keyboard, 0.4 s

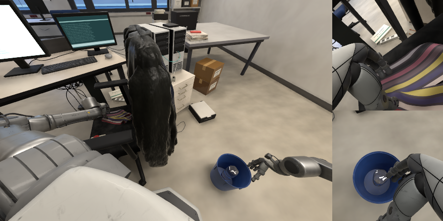R 489 701 188, -46 86 -23, 53 47 71, 91, tips 10 -3 134, 25 105 136, 7 105 136, -11 105 132. L -479 673 605, 2 100 -4, 28 -4 -96, 49, tips 13 -18 134, 25 -83 135, 6 -83 135, -11 -84 131. Camera 1178, 0 72 70, 100 0 0

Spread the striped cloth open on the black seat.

L> f15 w1 x1
